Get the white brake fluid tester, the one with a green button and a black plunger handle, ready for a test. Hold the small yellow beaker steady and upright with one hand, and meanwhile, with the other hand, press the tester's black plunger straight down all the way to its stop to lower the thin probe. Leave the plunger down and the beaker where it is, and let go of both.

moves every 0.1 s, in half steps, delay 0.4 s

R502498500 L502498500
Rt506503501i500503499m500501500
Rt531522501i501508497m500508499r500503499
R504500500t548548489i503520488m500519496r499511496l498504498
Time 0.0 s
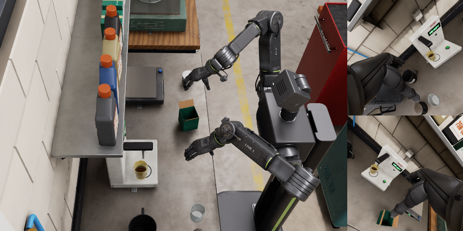C552 R542818533500600500400500497081t513490603i518589604m503589605r489590602l476588586e618770589 L542827456500600500600500503081t513510603i518411604m503411605r489410602l476412586e615776399

Rt541569472i504526481m500530487r497523487l495508494 L504500500
Rt508573461i504523481m500528483r496525483l492513489
Rt487551470i502513487m500514490l492512488
Ri501504496m501508493l495506494
Rt490508496i501502498m501502498r500504497l498502498
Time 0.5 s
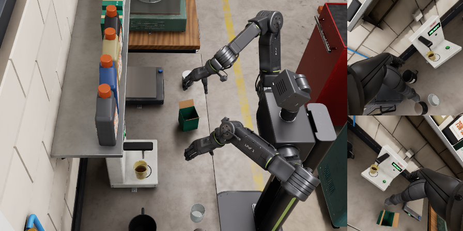C552 R542818533500600500400500497075t544510604i519597601m503599604r489594601l476589585e617770589 L542827456500600500600500503081t513510603i518411604m503411605r489410602l476412586e615776399

Rt496497505i501495505m500477514r500493507l499499501
Rt492491511i502486511m500429513r503453518l502477512
Rt486486513i502480514m501412477r505417497l510443506
Rt482485511i502487508m501438453r506426461l514435476
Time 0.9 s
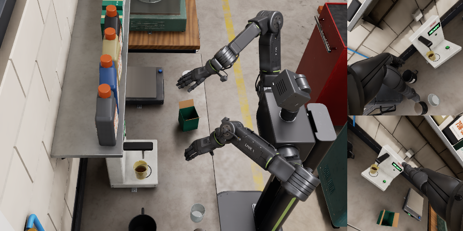C552 R542818533500600500400500497026t553583565i522617586m503626589r485619584l468600575e618770589 L542827456500600500600500503081t513510603i518411604m503411605r489410602l476412586e615776399

Rt485491504i500490505m501478456r500462450l509459459
Rt492496501i499493503r500493468l506488469
Rt498498499m500501493r501501489
Rt500498500r501501496l501501496
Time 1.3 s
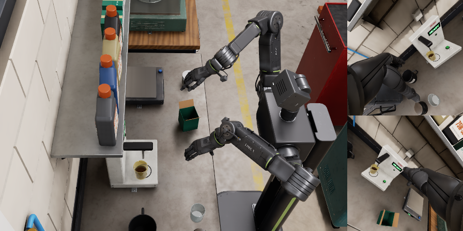C552 R542818533500600500400500497000t542576575i524604596m504555598r491569601l472572588e618770589 L542827456500600500600500503081t513510603i518411604m503411605r489410602l476412586e615776399

R502498504l500501497
R498494518500500504500r500500499l500501498
R491490545497502510500
R483488579494502513500
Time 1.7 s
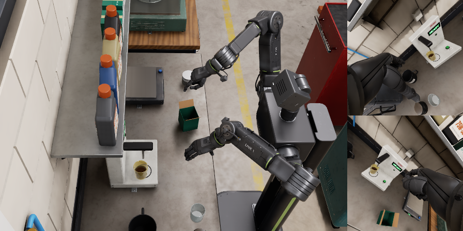C552 R542818533500600500400500497000t528567579i524593602m505533555r491531551l481531549e618770589 L542827456500600500600500503081t513510603i518411604m503411605r489410602l476412586e615776399

R478490608492502519500
R475500632490502521500e538576593
R476518644489498525500
R476542640489494525500
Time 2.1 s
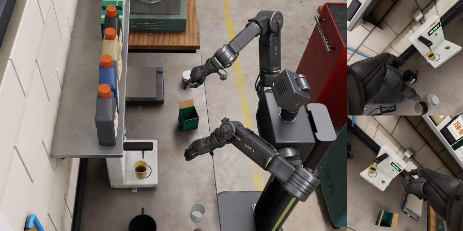C552 R541817536498600499400498497000t528566579i524592602m505534554r492532549l481532546e619771592 L542827456500600500600500503081t513510603i518411604m503411605r489410602l476412586e615776399

R474568622491488525500
R470590587491482525500
R467606545493474525500
R462612496495468526500e461674546
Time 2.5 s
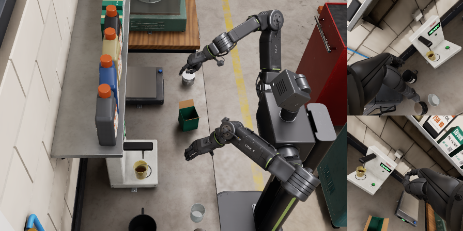C552 R536817557486599493401486498000t528566579i524592602m505534554r492532549l481532546e624784608 L542827456500600500600500503081t513510603i518411604m503411605r489410602l476412586e615777399

R462606447497460526500
R464592409499456528500e425656504
R471572386501456530500e419640487
R478550373503458530500e416614474
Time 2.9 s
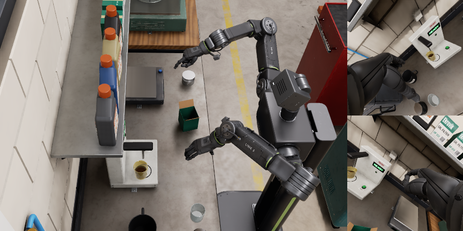C552 R530830574473595484405471490000t528566579i524592602m505534554r492532549l481532546e626813624 L542827457500600500600500503081t513510603i518411604m503411605r489410602l476412586e615777399

R490532376503462527500
R498516395502468522500e437564469
R503508424500478516500
R503502456499488510500
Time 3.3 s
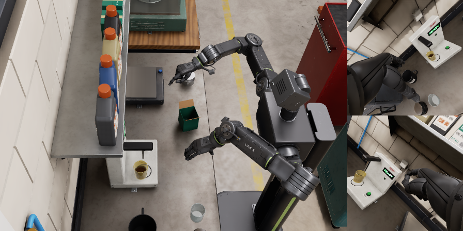C552 R523847562463589474416456468000t528566579i524592602m505534554r492532549l481532546e614841627 L542827457500600500600500503081t513510603i518411604m503411605r489410602l476412586e615776399

hold
R502498496500498502500
hold
hold
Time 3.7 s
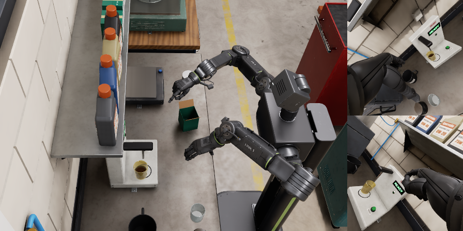C552 R521852543456584468431446452000t528566579i524592602m505534554r492532549l481532546e602854621 L542827456500600500600500503081t513510603i518411604m503411605r489410602l476412586e615776400

hold
hold
hold
R504498498
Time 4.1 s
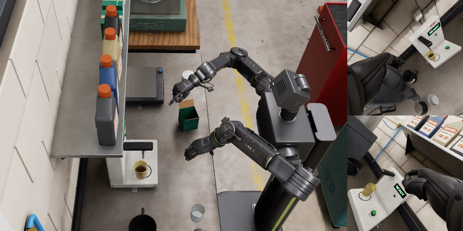C552 R521852541455583467434444450000t528566579i524592602m505534554r492532549l481532546e601855621 L542827456500600500600500503081t513510603i518411604m503411605r489410602l476412586e615776399

R506498499
hold
R504498498
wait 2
L502498496
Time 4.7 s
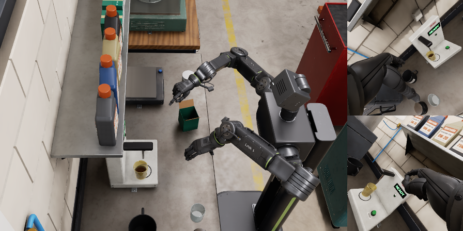C552 R521852541455583467433444450000t528566579i524592602m505534554r492532549l481532546e601855621 L542827456500600500600500503081t513510603i518411604m503411605r489410602l476412586e615776399

L499500490504500500500
L493502475510498503500
L485508454518496504500
L477514433528492505500
L473526416534492506500
L472542406540490506500
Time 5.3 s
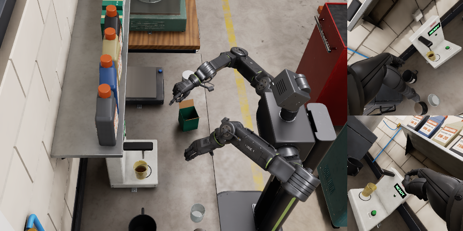C552 R521852541455583466433444450000t528566579i524592602m505534554r492532549l481532546e601855621 L541827456500600501600500503081t513510603i518411604m503411605r489410602l476412586e615777399

L475560403545490507500
L476580407549488508500
L481600417551490508500
L487616436552490506500
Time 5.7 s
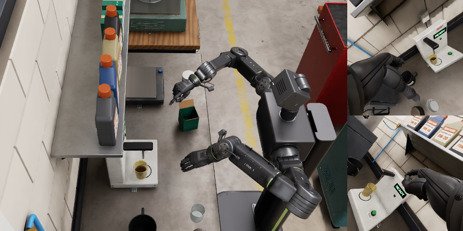C552 R521852541455583466434444450000t528566579i524592602m505534554r492532549l481532546e601855621 L537830445497598518600502507081t513510603i518411604m503410605r489410602l476412586e617786389

L493626459552492506500
L498630484552492506500e530686487
L503626506550494506500e529680507
L505614529545496507500e526666523
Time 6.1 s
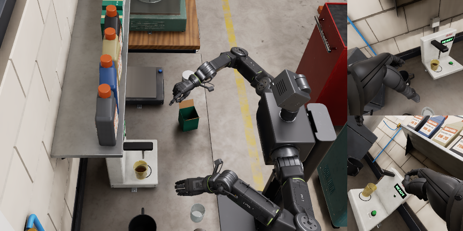C552 R521852541456583466434444450000t528566579i524592602m505534554r492532549l481532546e601855621 L532844430491588546599503514081t513510603i518411604m503410605r489410602l476412586e622811373

L507598543540496506500e520644534
L509580549534498506500e516622538
L507558547528498505500
L506540537520498504500e509570531
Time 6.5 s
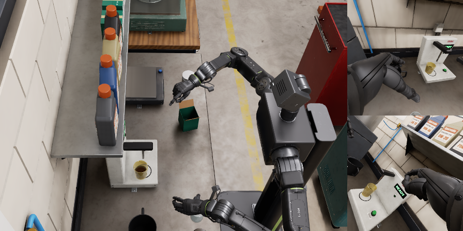C552 R521852541456583467433444450000t528566579i524592602m505534554r492532549l481532546e601855621 L531866427486569571598501519081t513510603i518411604m503410605r489410602l476412586e628844369

L505522525512500501500
L505510513506500501500
hold
hold
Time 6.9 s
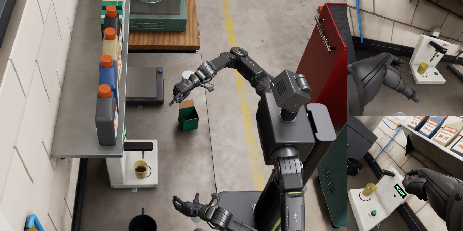C552 R521852541456583467433444450000t528566579i524592602m505534554r492532549l481532546e601855621 L532879436483553583598500520081t513510603i518411604m503410605r489410602l476412586e631867375

hold
hold
hold
L504498498
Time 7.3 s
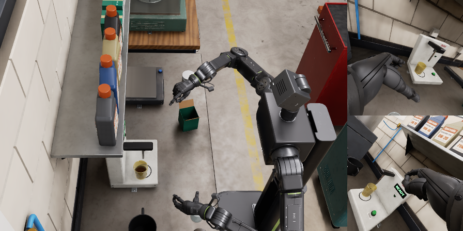C552 R521852541455583467433444450000t528566579i524592602m505534554r492532549l481532546e601855621 L532881438482550585598500520081t513510603i518411604m503410605r489410602l476412586e632872378

L504496498
hold
L504498500
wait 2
R500500498 L500500502
R494500485 L483506508
R485500468502500498500 L462514514
R472504446503498494500 L435522525502502500500
R462508429505498493500 L418530535
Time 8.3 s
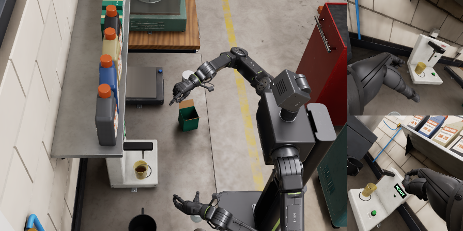C552 R521852541455583467433444450000t528566579i524592602m505534554r492532549l481532546e601855621 L533881438482550585598500520081t513510603i518411604m503410605r489410602l476412586e632872378

R457514417507496493500 L404538546502502500500
R456518412507496493500 L402540551502502502500
R456524412507496493500 L405542560502502502500
R457528415505496493500 L406540566
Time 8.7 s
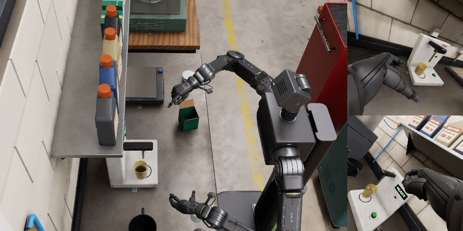C552 R519852536457584467433446450000t528566579i524592602m505534554r492532549l481532546e595859617 L527883440483550585598500520081t513510603i518411604m503410605r489410602l476412586e626875380

R457536417505496494500 L409542574502500500500
R455542420505498494500 L413542577502500500500
R458544431505498494500 L425540574
R464542444504498496500 L438534567500500502500
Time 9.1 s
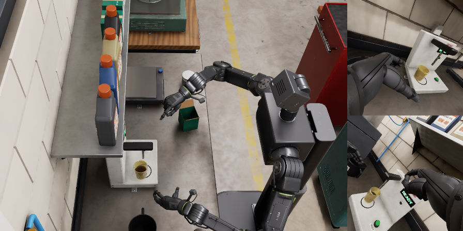C552 R510855522462587470431451446000t528566579i524592602m505534554r492532549l481532546e579865603 L510890448485548586598500518081t513510603i518411604m503410605r489410602l476412586e609885390

R474534459 L456526553
R483524470 L469518541
R492514483e491498487 L485510524
L495504511
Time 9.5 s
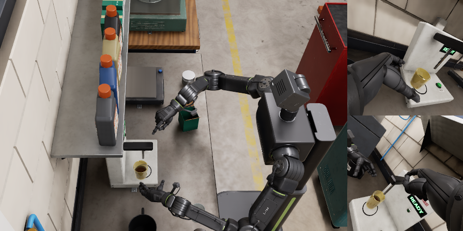C552 R502863508467590472430456443000t528566579i524592602m505534554r492532549l481532546e569867590 L494897461486547587599499516081t513510603i518411604m503410605r489410602l476412586e595890404

hold
hold
hold
hold
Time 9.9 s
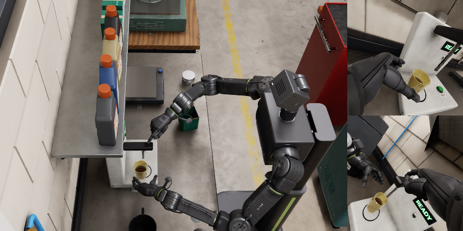C552 R498868501468591473430458442000t528566579i524592602m505534554r492532549l481532546e566868584 L487901469486547587599500516081t513510603i518411604m503410605r489410602l476412586e588891412

L497504510
L490512521
L484522536
L480530548
L482532556
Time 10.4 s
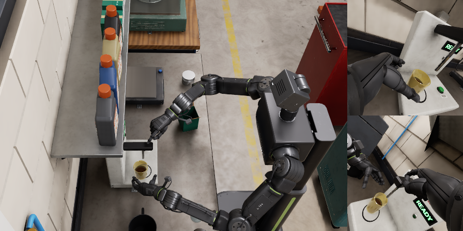C552 R498868501467590473430457442000t528566579i524592602m505534554r492532549l481532546e566868585 L487902469485547587599500517081t513510603i518411604m503410605r489410602l476412586e588891413

L483532558
L488528553
L493524543
L496518532502498500500
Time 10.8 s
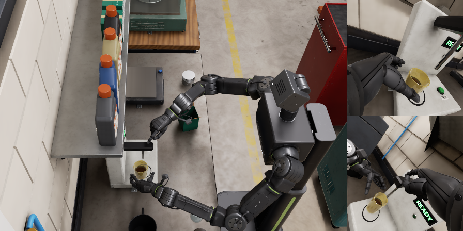C552 R498868501467590473430457442000t528566579i524592602m505534554r492532549l481532546e566868585 L484906476486547587599500516081t513510603i518411604m503410605r489410602l476412586e585891417

L500512522
L500506514
hold
hold
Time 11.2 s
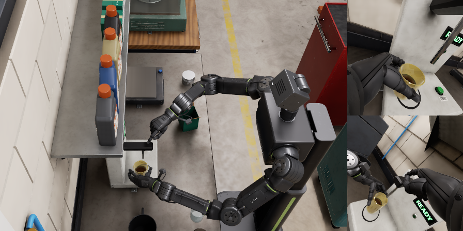C552 R498868501467590473430457442000t528566579i524592602m505534554r492532549l481532546e566868585 L481911485485547587599500516081t513510603i518411604m503410605r489410602l476412586e582892425

Lt500498501i500502501m500503500r500503500l500502501
Lt500496501i500505501m500505500r500505500l500503502
Lt500496501m500505500r500505500
Lt500494500i500505500m500505500r500505500
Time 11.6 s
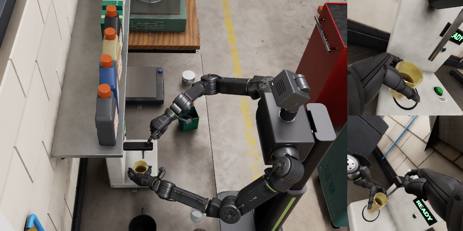C552 R498868501467590473430457442000t528566579i524592602m505534554r492532549l481532546e566868585 L481912487485546587599500517081t513510603i518411604m503411605r489410602l476412586e582892428

Lt500494500i500505500m500505500r500505500l500503502
Lt500495500i500505500m500505500r500505500l500504502
Lt500494500i500505500m500505500r500505500
Lt500494500i500505500m500505500r500505500l500503501
Lt500494500i500505500m500505500r500505500l500503501
